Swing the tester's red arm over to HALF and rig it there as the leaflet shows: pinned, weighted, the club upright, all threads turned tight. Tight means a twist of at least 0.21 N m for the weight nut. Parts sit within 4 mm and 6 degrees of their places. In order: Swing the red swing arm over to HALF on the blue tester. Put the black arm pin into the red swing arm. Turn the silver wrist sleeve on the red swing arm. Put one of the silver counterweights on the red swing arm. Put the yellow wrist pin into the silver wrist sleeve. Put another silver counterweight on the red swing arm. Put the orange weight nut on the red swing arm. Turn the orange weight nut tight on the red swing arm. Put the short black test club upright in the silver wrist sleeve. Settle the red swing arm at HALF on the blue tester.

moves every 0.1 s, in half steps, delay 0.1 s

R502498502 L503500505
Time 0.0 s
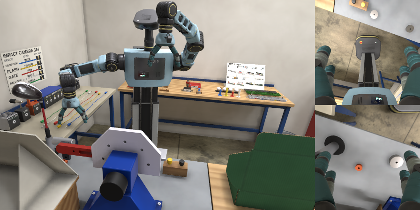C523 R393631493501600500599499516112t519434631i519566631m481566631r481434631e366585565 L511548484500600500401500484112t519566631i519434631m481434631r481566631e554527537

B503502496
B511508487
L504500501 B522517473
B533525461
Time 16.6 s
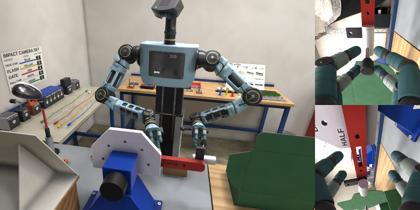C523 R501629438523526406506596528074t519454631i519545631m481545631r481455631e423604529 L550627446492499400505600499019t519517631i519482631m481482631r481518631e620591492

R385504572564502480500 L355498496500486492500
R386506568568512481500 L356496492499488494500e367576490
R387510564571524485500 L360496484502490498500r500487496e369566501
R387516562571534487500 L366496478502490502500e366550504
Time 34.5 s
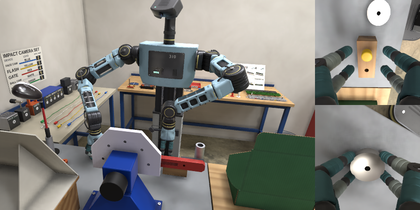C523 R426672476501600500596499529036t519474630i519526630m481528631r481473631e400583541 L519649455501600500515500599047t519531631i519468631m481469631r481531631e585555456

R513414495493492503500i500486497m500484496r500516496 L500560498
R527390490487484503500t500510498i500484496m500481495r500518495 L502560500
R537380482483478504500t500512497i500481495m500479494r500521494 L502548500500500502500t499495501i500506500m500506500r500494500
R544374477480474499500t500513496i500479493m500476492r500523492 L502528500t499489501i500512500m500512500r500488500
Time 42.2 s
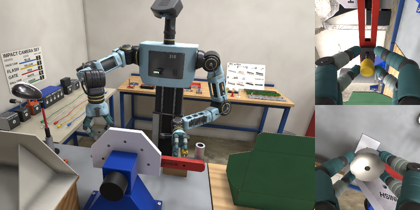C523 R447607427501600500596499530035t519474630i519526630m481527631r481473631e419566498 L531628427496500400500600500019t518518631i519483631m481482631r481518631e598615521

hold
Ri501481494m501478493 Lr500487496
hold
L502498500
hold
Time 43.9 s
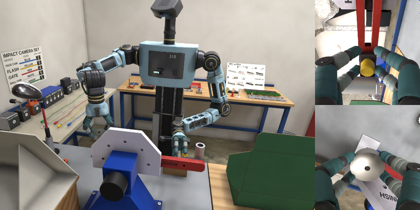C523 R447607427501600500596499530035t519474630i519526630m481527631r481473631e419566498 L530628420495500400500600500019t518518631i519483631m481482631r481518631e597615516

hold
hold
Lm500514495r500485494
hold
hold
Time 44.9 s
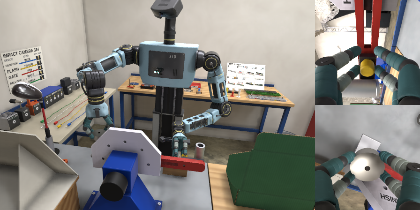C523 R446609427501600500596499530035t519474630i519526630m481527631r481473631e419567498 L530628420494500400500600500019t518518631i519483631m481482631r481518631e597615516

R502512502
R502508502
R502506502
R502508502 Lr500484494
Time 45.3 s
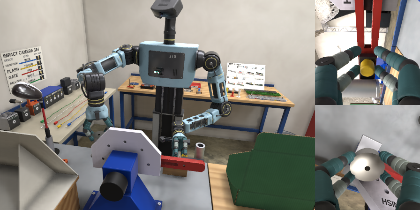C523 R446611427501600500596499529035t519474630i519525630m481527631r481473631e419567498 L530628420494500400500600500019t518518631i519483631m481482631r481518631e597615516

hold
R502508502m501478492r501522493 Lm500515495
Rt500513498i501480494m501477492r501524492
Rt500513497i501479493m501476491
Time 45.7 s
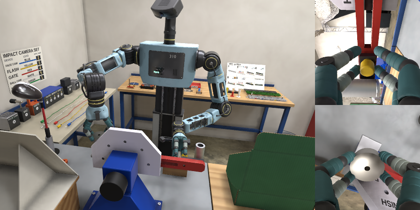C523 R446612427501600500596499530035t519474630i519525630m481527630r481473631e419568498 L530628420494500400500600500019t518518631i519483631m481482631r481518631e596615516

hold
Rt499512497i501480493m501477492r501523492
Rt499510497i501482494m501479493r501521493 L502498500
R500498502t499509498i501484495m501481494r501519494 Lt500512500i500488500m500503497r500496497
R499504504i501485495m501482494r501518494 L502498502t500523500i500477500m500489499r500511499
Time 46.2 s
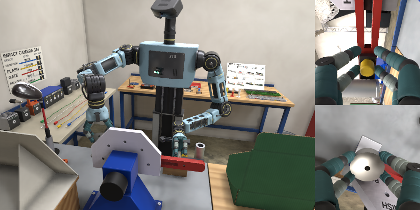C523 R446612427501600500596499530035t519474631i519525630m481527630r481473631e419568498 L530628420494500400500600500022t518519631i519481631m481482631r481518631e597615516

R499516504i501485496m501482495r501518495 Lm500484499r500515499
R499530504m501482494r501518494 L501500504m500482499r500518499
R502540502 L501500513m500485500r500515500
R503544503 L502498527m500490501r500511501
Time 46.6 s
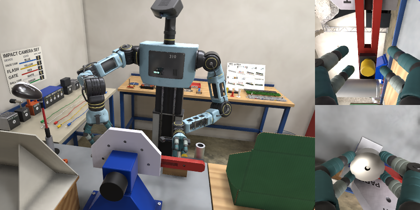C523 R446617427501600500596499530036t519474631i519526631m481527630r481473630e419570499 L530628420494500400500600500063t518540631i519461631m481465630r481534630e597615516

R503542503 L503494548500502502500t500509500i500490500m500486501r500514501
R503538503 L505488569499506504500t500520500i500479500m500477501r500523501
R503526503i501484495m501481494r501519494 L504468571501520513500t500522500i500475499m500474500r500526500
R502516502 L503440552505540524500t500516500
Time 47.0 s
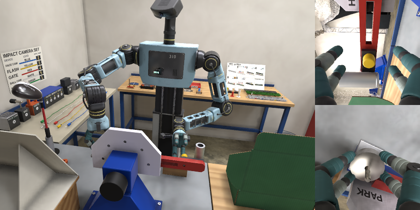C523 R447624427501600500596499530036t519474631i519526631m481527630r481473630e420572499 L530626429490500401498600501096t518557632i519445632m481444632r481555632e602614521

R502508502 L498414528510558535500t500509499i500489499m500490499
L495400513513568542500
L493394505516572545500
L494390501520574546500
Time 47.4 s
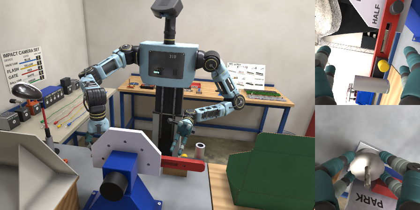C523 R447625427501600500596499530035t519474631i519526630m481527630r481473630e420573499 L529612432457502410479597512112t518566631i519434631m481434631r481566631e620602518

L495388493526572547500
L500384484532572546500
L510382476537568543500
L521380470543564538500
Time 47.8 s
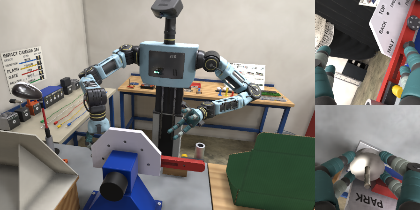C523 R447625427501600500596499530035t519474631i519526630m481527630r481473630e420573500 L528594430425499434464585540112t518566631i519434631m481434631r481566631e632587511

L534378467546556531500
L543372463550546522500
L554370463554536514500e524408448
L562368463556526505500e520408455
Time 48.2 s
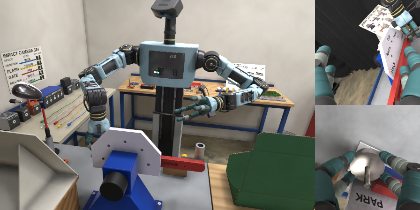C523 R447625427501600500596499530035t519474631i519526630m481527630r481473630e420573500 L534574424409503458470563571112t518566631i519434631m481434631r481566631e636575504

L570370465560518499500e511424461
L576376462561512495500
L581382459565506494500
L589386453566500497500
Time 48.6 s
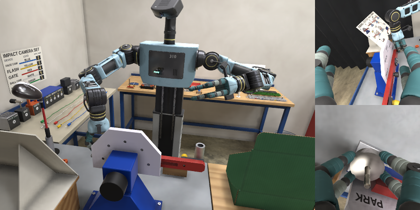C523 R447625427501600500596499530035t519474631i519526630m481527630r481473630e420573500 L545554418406517471478535591112t518566631i519434631m481434631r481566631e637563498

L590394449570498498500
L589402442572496500500
L576420448567496503500
Ri501483495m501481494r501519494 L559440458555496502500
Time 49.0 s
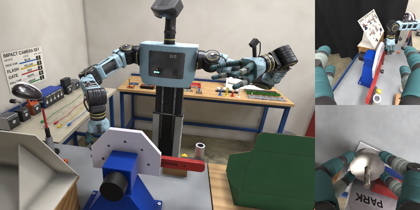C523 R447625427501600500596499530035t519474631i519526630m481527630r481473630e420573500 L560538409406528479477497597112t518566631i519434631m481434631r481566631e631561485

L539462474536496502500
hold
hold
hold
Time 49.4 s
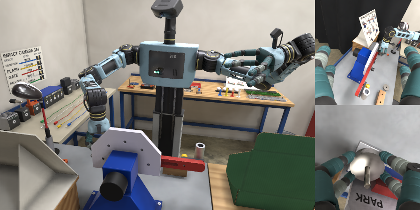C523 R447625427501600500596499530035t519474631i519526630m481527630r481473630e420573500 L565534405406530482476481595112t518566631i519434631m481434631r481566631e627558479

hold
Ri501484495m501481494r501519494
Ri501484495m501481494r501519494
Ri501484495m501481494r501519494 L499500504
Ri501483495m501481494r501519494
Ri501483495m501481494r501519494
Ri501483495m501481494r501519494
Ri501483495m501481494r501519494
Ri501483495m501481494r501519494
Ri501483495m501481494r501519494
R500500502t499507498i501487496m501485496r501514496
Rt500502500i500496499m500495499r500505499
R500498502t500499500i500501500m500501500r500499500
Rt500497500i500503500m500503500r500497500
Rt500495500i500505500m500505500r500495500 L497500503
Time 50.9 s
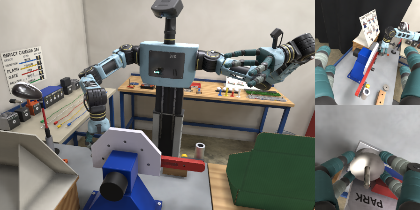C523 R447625427501600500596499530038t519472631i519527631m481528630r481471630e420573500 L566534405406530482475481595112t518566631i519434631m481434631r481566631e627558479

Rt500489500i500511500m500511500r500490500
Rt499490500i500511500m500508500
Rt499494500i500507500r500495500
hold
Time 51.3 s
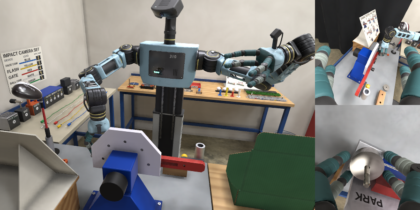C523 R447625427501600500596499530058t519462631i519537631m481537630r481463631e420573500 L565534405406530482475481595112t518566631i519434631m481434631r481566631e627558480

Rt500501500
R499498504m500500501r500500501
R499488504
R499472504
R497446503
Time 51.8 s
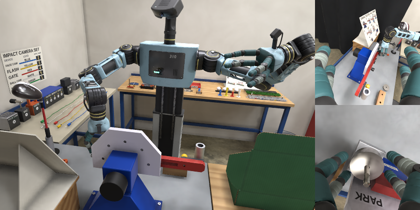C523 R447624427501600500596499529059t519462631i519538631m481538631r481462631e420573500 L565534405406530482475481595112t518566631i519434631m481434631r481566631e627558480

R497426503
R497410503
R503402505500498502500t500494501i500506501m500506500r500494500
R513414525495496505500t500492501i500508501m500508500r500492500
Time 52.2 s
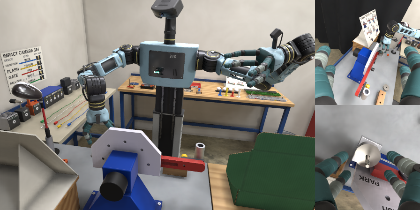C523 R447610427501600499596499530060t519462631i519538631m481538631r481462631e419568499 L565534405406530482475481595112t518566631i519434631m481434631r481566631e627558480

R524436549491492510500t500493500e474478515
R538470578485486513500i500504500e462498532
R547504599484482517500
R554540607484480515500
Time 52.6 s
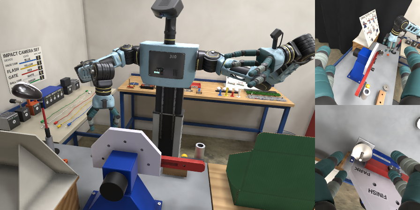C523 R452603437494599491593509535074t519455631i519545631m481545631r481455631e413566503 L565534405406530482476481595112t518566631i519434631m481434631r481566631e627558480

R555564601489480514500
R556584587497480512500
R557598575506482510500
R560604563512484509500
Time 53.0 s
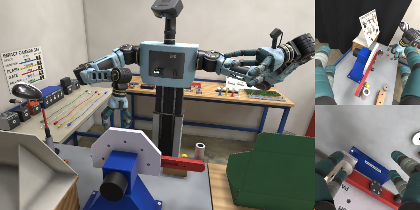C523 R461615451487598486588518545074t519455631i519545631m481545631r481455631e411572508 L565534405406530482475481595112t518566631i519434631m481434631r481566631e627558479

R563606555517484508500
R567606550519484506500
R570606545520484503500 L499498504
R574602537517482498500
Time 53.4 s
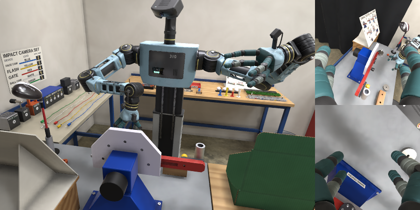C523 R472632459484599495582516554074t519455631i519545631m481545631r481455631e418580506 L565534405406530482475481595112t518566631i519434631m481434631r481566631e627558479

R579600530513480495500
R585598523510476490500
R588596518507472485500
R594592511504468481500
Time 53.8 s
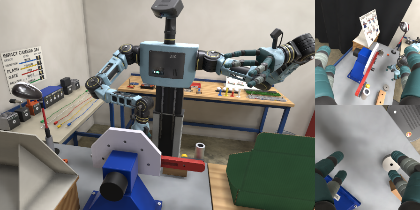C523 R486649463488599501575509565074t519455631i519545631m481545631r481454631e428588503 L565534405406530482475481595112t518566631i519434631m481434631r481566631e627558479

R593584507501466478500
R579566504499470479500
R559546501498478483500
R533524501498486489500
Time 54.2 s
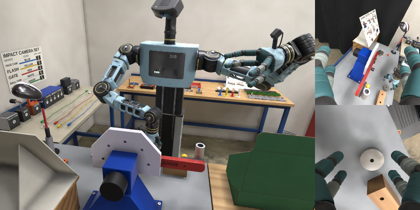C523 R500661464498600501563501577074t519455631i519545631m481545631r481454631e436593502 L566534405406530482475481595112t518566631i519434631m481434631r481566631e627558479

R514510501
hold
R500500502498500498500
hold
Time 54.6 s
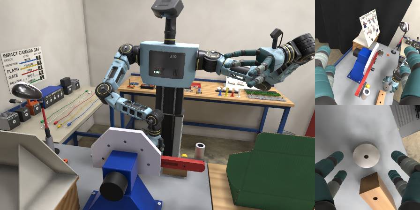C523 R502663464500600501561499579074t519455631i519545631m481545631r481454631e437594502 L565534405406530482475481595112t518566631i519434631m481434631r481566631e627558479

hold
R498506502
R498518502
R496536501
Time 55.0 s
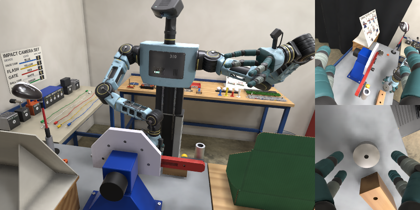C523 R502664464501600500561499579074t519455631i519545631m481545631r481454631e437594503 L565534405406530482475481595112t518566631i519434631m481434631r481566631e627558479

R496548501
R495546503
R495536503
R497522503
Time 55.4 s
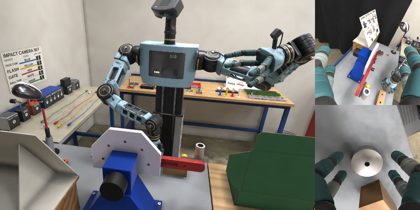C523 R502671464501600500561499579074t519455631i519545631m481545631r481454631e439596504 L565534405406530482475481595112t518566631i519434631m481434631r481566631e627558479

hold
hold
Rt500506500i500495500m500495500r500505500
Rt500512500i500489500m500489500r500511500
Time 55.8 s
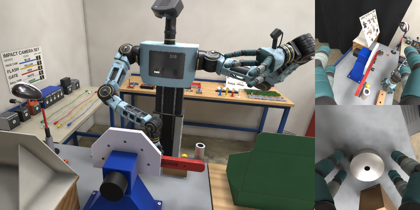C523 R502673464501600500561499579073t519456631i519545631m481545631r481455631e439597504 L565534405406530482475481595112t518566631i519434631m481434631r481566631e627558479

Rt500512500i500489500m500489500
Rt500512500i500489500m500489500r500511500
Rt500507500i500488500m500489500r500512500
Rt500505500i500495500m500495500r500505500
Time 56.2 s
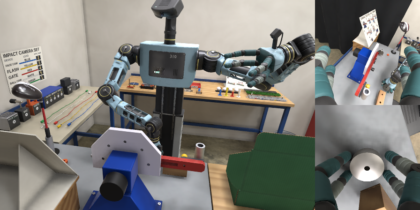C523 R502673464501600500561499579046t519470631i519532631m481532631r481467632e439597504 L565534405406530482475481595112t518566631i519434631m481434631r481566631e627558479

Rt500504500i500494500m500494500r500506500
Rt500506499i500492498m500492498r500509498
Rt500516495i500476492m500475492r500526492
Rt500525490i500464483m500462483r500538483
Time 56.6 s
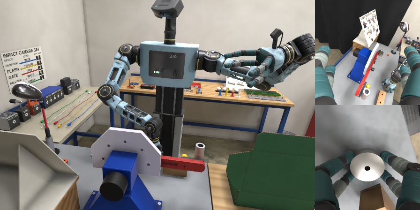C523 R502673464501600500561499579037t519473631i519526631m481528631r481472631e439597504 L565534405406530482475481595112t518566631i519434631m481434631r481566631e627558479

R500498502t500521492i500469487m500467486r500533486
Rt500515495i500476491m500474490r500526490
Rt499508498i500485495m500483495r500516495
Ri500486496m500484496r500515496
Rt499508498i500487496m500485496r500514496
Ri500486496m500483495r500516496
Rt500509498
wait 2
R498496502
hold
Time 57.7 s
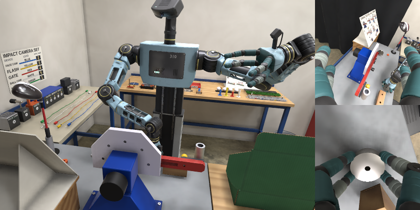C523 R502673464501600500561499579036t519474630i519526630m481528631r481472631e439597504 L565534405406530482475481595112t518566631i519434631m481434631r481566631e627558479

hold
R498484502
R498470502
R493442505498500500500
R483418504494498499500
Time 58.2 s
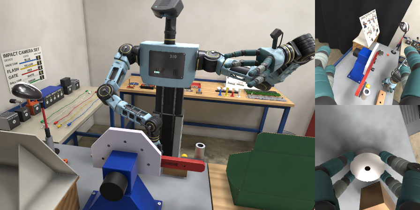C523 R501669464501600500561500579036t519474630i519526630m481528631r481472631e438595504 L565534405406530482475481595112t518566631i519434631m481434631r481566631e627558479

R466400505490498500500t499511497i500483495m500480494r500520494
R448392504486496499500t499513497i500480494m500477493r500522493
R431390505484496498500t499515496i500478492m500475491r500524491e414450515
R421390503482496496500t500514496r500524492
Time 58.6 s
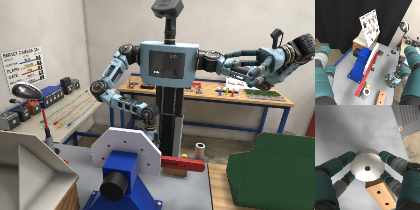C523 R495652464502600493560505580035t519474630i519526630m481528631r481473631e427590505 L565534405406530482475481595112t518566631i519434631m481434631r481566631e627558479

R415390495483496494500i500478493m500476492
R411392486485498494500i500479493m500477492r500522493
R407396475490502491500
R407400466494508488500t499512497i500480494m500478493
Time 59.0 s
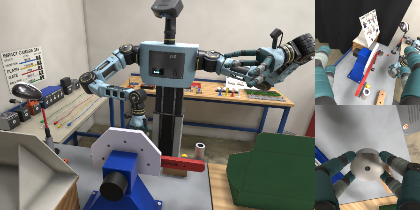C523 R481635462506599484559510580035t519474630i519526630m481528631r481473631e412580511 L565534405406530482475481595112t518566631i519434631m481434631r481566631e627558479

R413400460500522484500
R419396451504536481500
R431392441509556479500r500521494
R439392435515568481500
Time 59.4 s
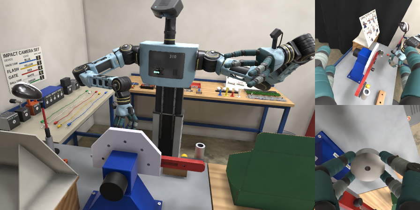C523 R467619454513598483573502569035t519474630i519526630m481528631r481473631e405572516 L565534405406530482475481595112t518566631i519434631m481434631r481566631e627558479

R445398426517570489500
R445410418521562499500
R441426409521546509500
R435442405521532517500i501481494
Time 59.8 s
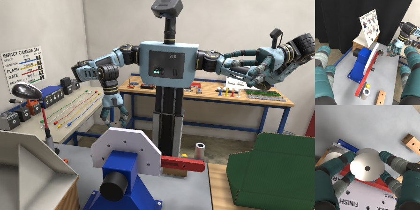C523 R457604441511599490592493538035t519474630i519526630m481527631r481473631e409567508 L565534405406530482475481595112t518566631i519434631m481434631r481566631e627558480

R435466415518518519500
R442488431514510520500r501521494
R460510458t500512497
R480524479502502509500i501482494
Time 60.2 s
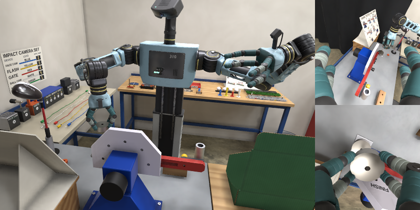C523 R448601428502600500595498530035t519474630i519526630m481527631r481473631e417561498 L565534405406530482475481595112t518566631i519434631m481434631r481566631e627558480

R493528496i501482494
R498526502
R499520504
R500514502
